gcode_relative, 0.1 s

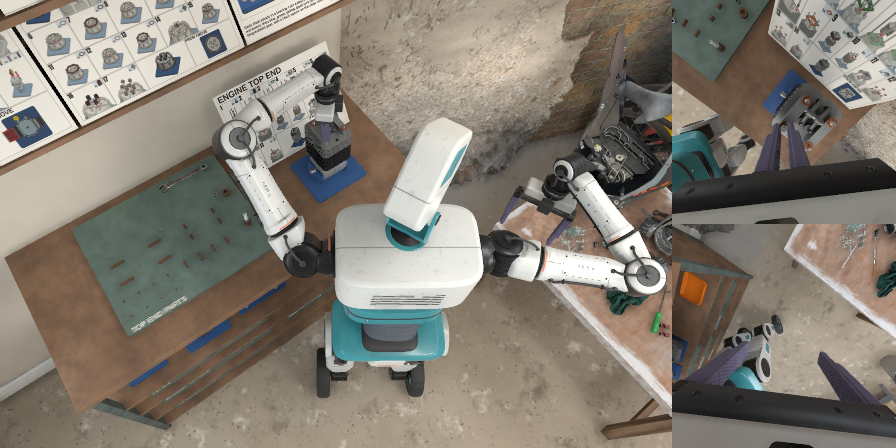R 196 -388 179, -18 10 -98, -50 -87 0, 128. L 465 183 266, 0 0 -100, 99 -11 0, 12. Base. Camera -430 190 1465, 45 -2 -89, -1 -100 2

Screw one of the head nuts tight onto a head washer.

T2 G91 G1 X0.0 Y0.0 Z0.0 A0.2 B0.0 C-0.5 S0.2
